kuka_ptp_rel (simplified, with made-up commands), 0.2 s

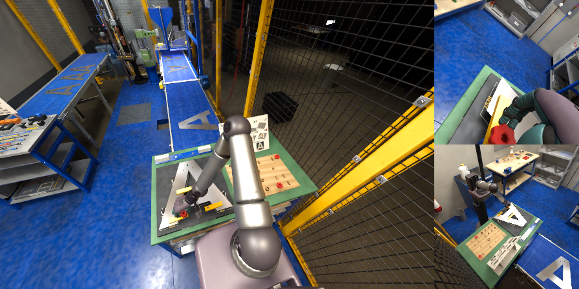R joints 10 68 32 119 -50 -10 -36, 341 227 95, 0 0 -100, 4 100 0, 33, tips 15 22 124, 24 70 125, 7 71 125, -10 43 56, -22 42 51. Torso joints 909. Base. Camera 19 130 946, 66 -20 -72, -29 -96 0

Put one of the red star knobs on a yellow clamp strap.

PTP_REL {A1 -10.68, A2 -2.97, A3 -8.10, A4 4.91, A5 21.77, A6 -16.09, A7 1.84}
GRIP(18.4)
SET_thumb({thumb_x -0.8, thumb_y -1.5, thumb_z 1.5})
